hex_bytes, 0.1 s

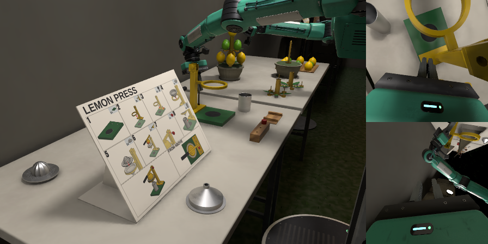R 240 161 1577, -79 1 -61, 56 41 -72, 26. L 74 396 1338, 22 90 -37, -86 1 -51, 5. Base. Camera 500, 0 39 92, 100 0 0

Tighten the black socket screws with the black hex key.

800800800800800800C298017FD8007BB7F588AFFF800800800
